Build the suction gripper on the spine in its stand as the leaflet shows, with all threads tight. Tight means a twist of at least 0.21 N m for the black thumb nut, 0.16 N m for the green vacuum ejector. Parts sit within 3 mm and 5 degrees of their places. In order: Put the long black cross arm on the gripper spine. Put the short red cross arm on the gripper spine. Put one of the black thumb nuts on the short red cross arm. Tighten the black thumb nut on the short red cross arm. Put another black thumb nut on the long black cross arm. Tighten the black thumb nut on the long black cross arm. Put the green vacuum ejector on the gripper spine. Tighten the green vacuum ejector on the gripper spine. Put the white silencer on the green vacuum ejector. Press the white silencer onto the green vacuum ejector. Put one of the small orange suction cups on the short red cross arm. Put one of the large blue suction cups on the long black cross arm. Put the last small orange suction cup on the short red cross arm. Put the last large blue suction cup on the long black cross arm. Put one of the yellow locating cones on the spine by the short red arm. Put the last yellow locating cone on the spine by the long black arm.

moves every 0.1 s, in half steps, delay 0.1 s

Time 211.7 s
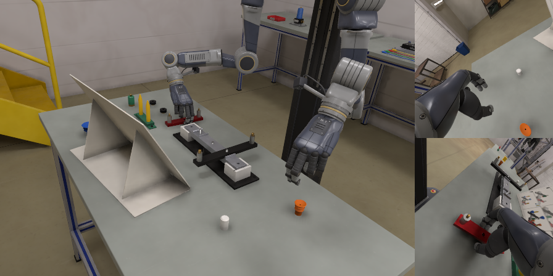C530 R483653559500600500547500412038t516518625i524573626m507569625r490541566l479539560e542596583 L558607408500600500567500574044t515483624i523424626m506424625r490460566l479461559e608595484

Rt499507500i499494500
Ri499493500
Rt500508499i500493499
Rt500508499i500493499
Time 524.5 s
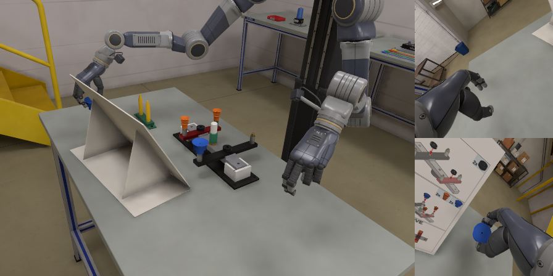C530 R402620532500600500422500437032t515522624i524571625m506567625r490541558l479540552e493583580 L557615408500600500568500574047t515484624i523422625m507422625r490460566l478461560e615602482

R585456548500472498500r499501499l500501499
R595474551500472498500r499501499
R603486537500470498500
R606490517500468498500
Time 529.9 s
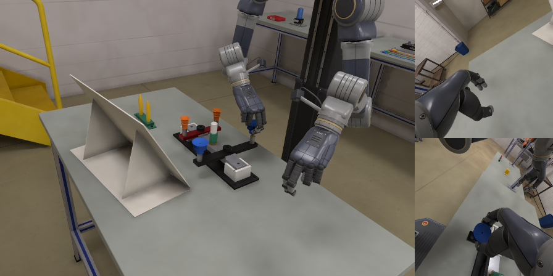C530 R542625495506599510550506414032t515522624i524570625m506567625r490543555l478542550e532603581 L557615408500600500568500574047t515484624i523422625m507422625r490460566l478461560e615602481

R504494500t502521495i498487497m500492497
R502498500t502519495i498488497m500493497
R502502502
hold
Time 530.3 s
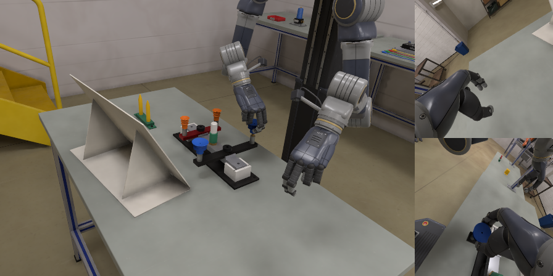C530 R542624495506599510550506414032t515522624i524571625m506568625r490543555l478542550e531603581 L558615408500600500568500574047t515484624i523422625m507422625r490460566l478461560e615602481

R502502502
hold
R502500504
hold
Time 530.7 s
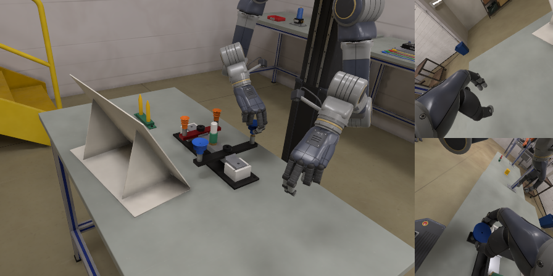C530 R543625495506599510550506414032t515522624i524571625m507568625r490543555l478542550e532603581 L558615408500600500568500574047t515484624i523422625m507422625r490460566l478461560e615602481

R500500504
hold
R498500504
R498500502
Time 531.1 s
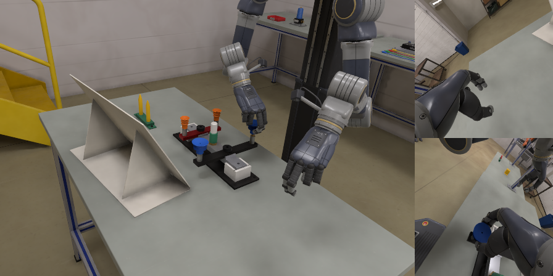C530 R542625495506599510550506414032t515522624i524571625m507568625r490543555l478542550e532603581 L558615408500600500568500574047t515484624i523422625m507422625r490460566l478461560e615602481

hold
R500500500
R502500500
hold
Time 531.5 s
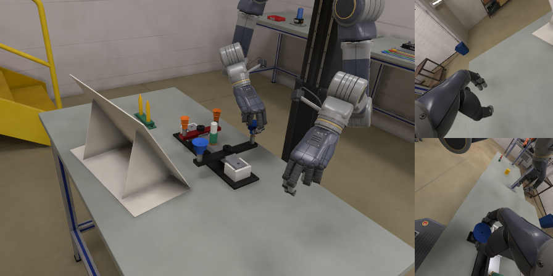C530 R542625495506599510550506414032t515522624i524571625m507568625r490543555l478542550e531603581 L558615408500600500568500574047t515484624i523422625m507422625r490460566l478461560e615602481

R504500502
hold
R502502504
R500502504
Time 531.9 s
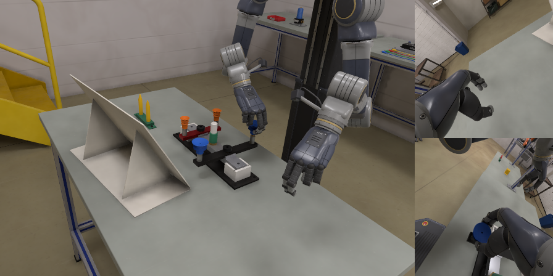C530 R543625495506599510550506414032t515522624i524571625m507568625r490543555l478542550e532603581 L558615408500600500568500574047t515484624i523422625m507422625r490460566l478461560e615602481

hold
R500500504
hold
hold
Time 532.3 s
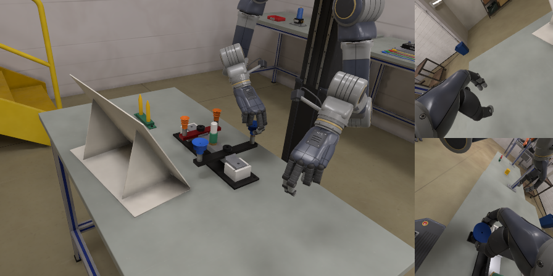C530 R542625495506599510550506414032t515522624i524571625m507568625r490543555l478542550e532603581 L558615408500600500568500574047t515484624i523422625m507422625r490460566l478461560e615602481

R500504504
R500508504
R500510502
R500510502t503521495i498486497m499492498
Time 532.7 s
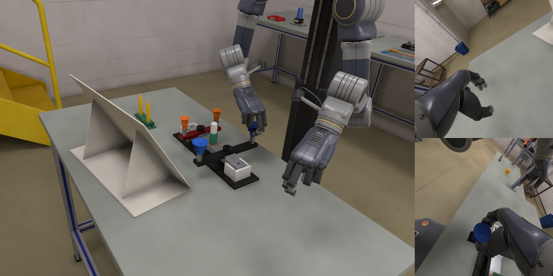C530 R542627495506599510550506414032t515522624i524571625m507568624r490543555l478542550e533603581 L558615408500600500568500574047t515484624i523422625m507422625r490460566l478461560e615602481

R500506502t503519496i498487497
Rt503521495
Rt503524493i498485496m500491497
Rt503527492i498484496m500490497
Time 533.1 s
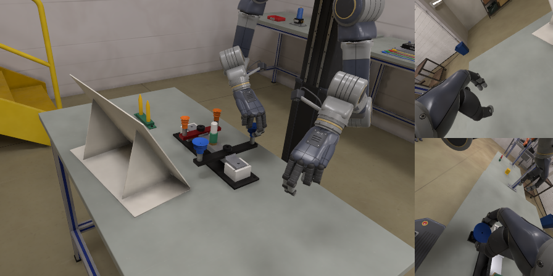C530 R542628495506599510550506414032t515522624i524570625m506567625r490543555l478542550e533603581 L558615408500600500568500574047t515484624i523422625m507422625r490460566l478461560e615602481

Rt503529491i498483495m500489496
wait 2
R500504504
hold
R500504504
hold
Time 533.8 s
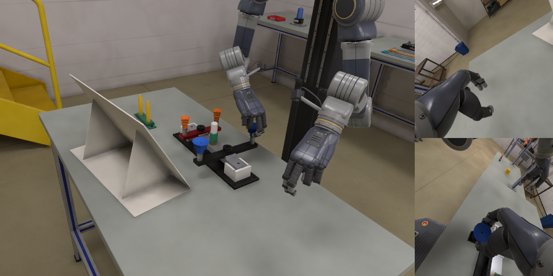C530 R543628495506599510550506414031t515522624i524570625m506567624r490543555l478542550e533603582 L558615408500600500568500574047t515484624i523422625m507422625r490460566l478461560e615602481

hold
R498498502t502522495i498487497m500492498
R498494502t501507499i499496499m500497499
R500496502500506500500t500499500i500501500m500501500
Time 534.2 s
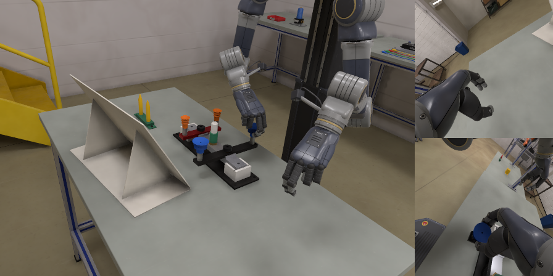C530 R542628495506599510550506414032t515522624i524570625m506567625r490543555l478542550e533603582 L558615408500600500568500574047t515484624i523422625m507422625r490460566l478461560e615602481

R500498504500510500500t500498500i500502500m500502500
R500498504500508502500t500497500i500503500m500503500 L502498504
R500500502500506502500t500497500i500504500m500504500
R502500502t500490500i500512500m500513500r500498504l501498503
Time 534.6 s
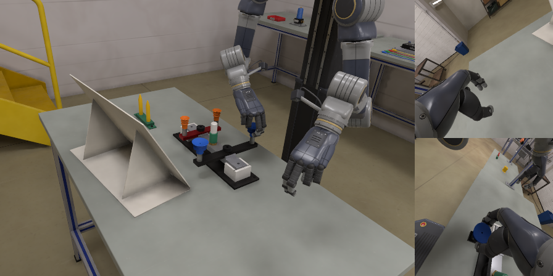C530 R542627495506599510545506411039t515519624i524574625m506571625r490543555l478542550e535603582 L558615408500600500568500574047t515484624i523422625m507422625r490460566l478461560e615602481

Rt500488500i500512500m500515500l500499503
Rt500491500r500498507l500499504
Rm500505500r500500504l500499502
Rr500500502l501498504
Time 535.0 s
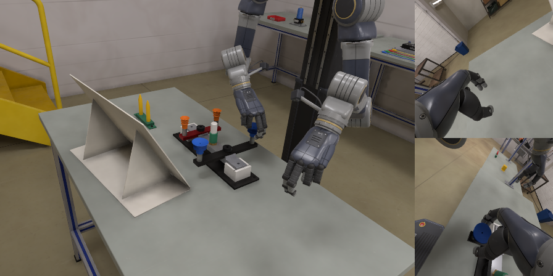C530 R542627495506599510544506411063t515507624i524586625m506586625r490540562l478541554e535603582 L558615408500600500568500574047t515484624i523422625m507422625r490460566l478461560e615602481

R500496502t500507500i500495500m500496500r500500504l501499505
R500478502t500513500i500487500m500488500
R498458506500502500500t500507500i500492500m500492500
R477442519500506502500t501507500r500500499l501500500
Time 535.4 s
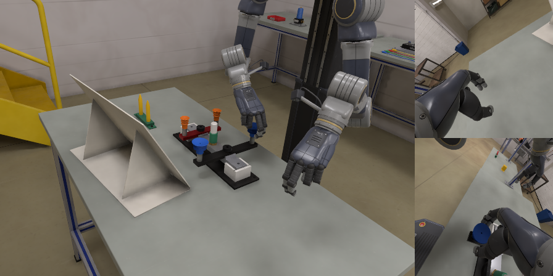C530 R542624495506599510544506411047t515515624i524578625m506578625r490541566l479539559e533603581 L558615408500600500568500574047t515484624i523422625m507422625r490460566l478461560e615602481

R453438535502510502500t501517497i499492499m500493498r500500497l500500497
R433452550502518502500t501520496i499490499m500491498l500500497
R420474562500524502500t501518496i499489499m500490498r500500497
R416490566500528502500t499489502i501503501m500503502r500500502l500500502
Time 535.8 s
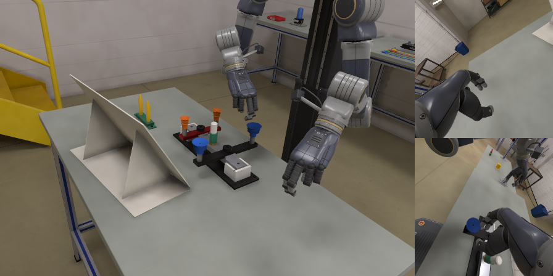C530 R531613502505599510534507406021t516533621i523569624m506570623r490540563l479539557e535603583 L558615408500600500568500574047t515484624i523422625m507422625r490460566l478461560e615602481

R414498566502532504500r500500502l500500502
R410502564502534504500r500500502
R408504562500536502500r500500502l501500501
R408504564500538502500
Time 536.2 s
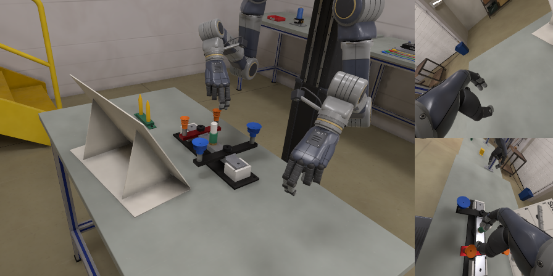C530 R511613516506600508511507401038t515520624i524573625m506574626r490540565l478539559e543604585 L558615408500600500568500574047t515484624i523422625m507422625r490460566l478461560e615602481

R412504566500540504500r500500501
R412506566500542504500
R412506564500542504500
R412504560500540504500
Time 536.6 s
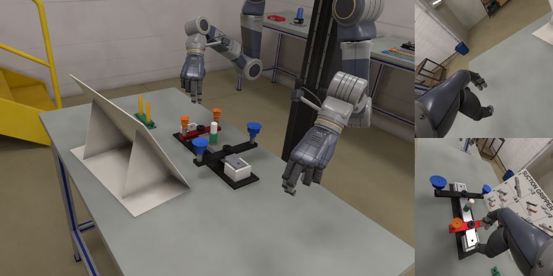C530 R491614529506600505480507402039t515519624i524573625m506574626r490540566l479539559e545604584 L558615408500600500568500574047t515484624i523422625m507422625r490460566l478461560e615602481

R412504560500540504500
R412504560498540504500
R414504560498540504500
R414504562500538504500
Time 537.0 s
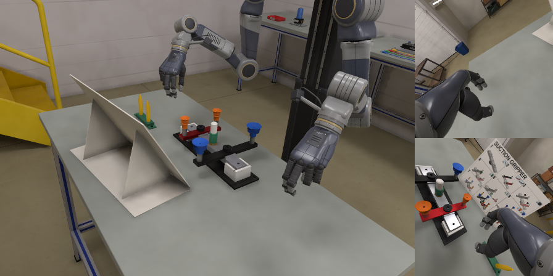C530 R472615541505600502451505413039t515519624i524573625m506574626r490540566l479539559e539604584 L557615408500600500568500574047t515484624i523422625m507422625r490460566l478461560e615602481

R412504562500534504500e462496515
R410508562498532506500e459494519
R412514562498530506500
R418518558498524504500
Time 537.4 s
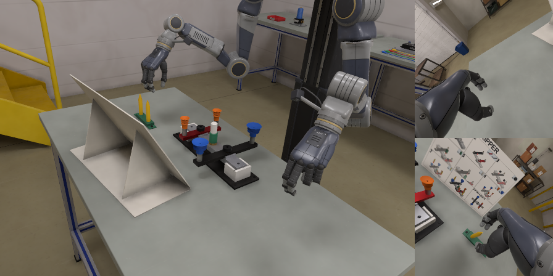C530 R452617554503600500430502428039t515519624i524573625m506574626r490540566l479539559e531602588 L557615408500600500568500574047t515484624i523422625m507422625r490460566l478461560e615602481

R429522552500520504500
R451528537500512504500
R473530519
R490518508
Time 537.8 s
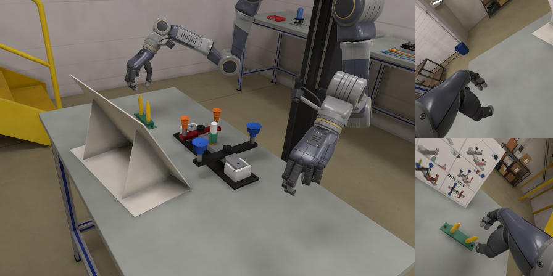C530 R438622564501600499422501437039t515519624i524573625m506574626r490540566l479539559e526601589 L557615409500600500568500574047t515484624i523422625m507422625r490460566l478461560e615602481

R500506502502500502500
hold
hold
R502498500
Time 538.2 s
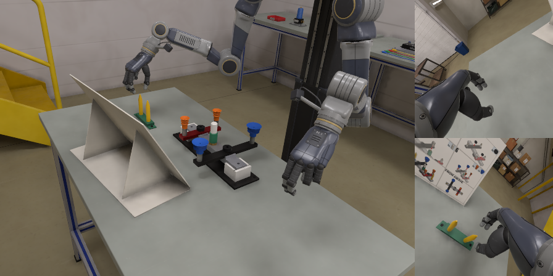C530 R437624564501600500422500437039t515519624i524573625m506574626r490540566l479539559e526601589 L557615409500600500568500574047t515484624i523422625m507422625r490460566l478461560e615602481

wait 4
R502498500
hold
hold
R504516500
R506536502
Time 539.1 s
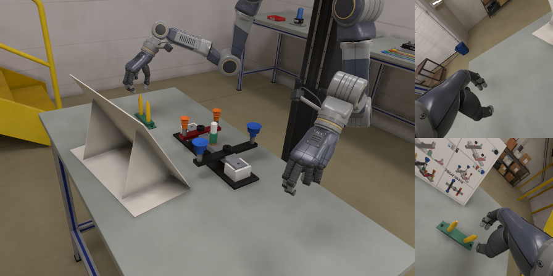C530 R437625564501600500422500437039t515519624i524573625m506574626r490540566l479539559e527601589 L557615409500600500568500574047t515484624i523422625m507422625r490460566l478461560e615602481

R506552502
R506558502500502502500
R506556500
R504550500
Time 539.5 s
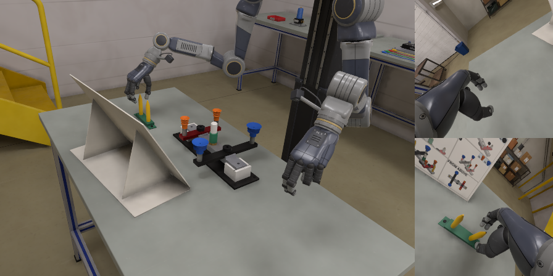C530 R438637564500600500422500438039t515519624i524573625m506574626r490540566l479539559e532603587 L557615409500600500568500574047t515484624i523422625m507422625r490460566l478461560e615602481

R502538500
R502526500
R502514500
hold
